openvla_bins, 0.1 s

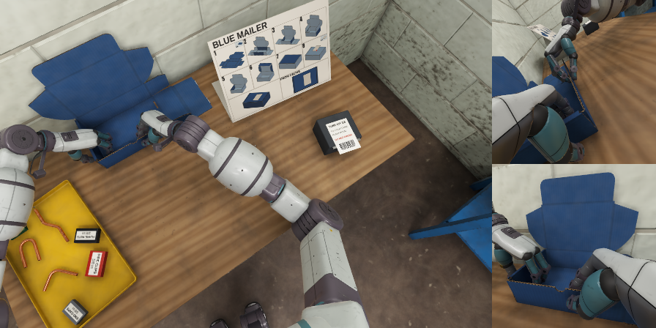R -345 -85 1003, -56 43 71, -48 -87 15, 0, tips 22 48 152, 31 65 155, 6 66 154. L -504 -33 1012, 0 33 94, -83 53 -18, 40, tips 21 -28 153, 29 -88 155, 6 -88 154. Base. Camera 978, 0 -33 -94

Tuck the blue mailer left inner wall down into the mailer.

128 128 127 128 128 128 0 128 128 128 128 128 128 128 128 128 128 124 117 128 128 128 85 128 128 128 128 128 128 128 128 128 128 128 128
